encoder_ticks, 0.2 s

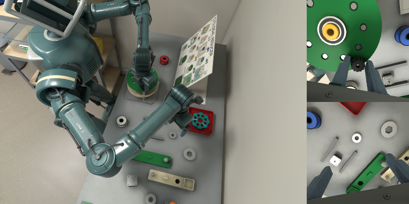R joints 102 60 -89 98 -83 101 6, 462 -319 182, 0 0 -100, 54 -84 0, 106. L joints 103 -1 -95 95 103 -84 -43, 350 -93 129, 0 0 -100, 68 -73 0, 30. Torso joints 373. Base. Camera 330 -622 883, 7 50 -86, 100 -8 3
3203,2728,1040,3158,1106,3193,2117,106,3222,2041,963,3129,3216,1098,1562,30,373,0,0,2048

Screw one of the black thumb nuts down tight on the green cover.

3203,2727,1040,3158,1106,3193,2117,106,3245,2038,939,3128,3238,1122,1863,30,373,0,0,2048
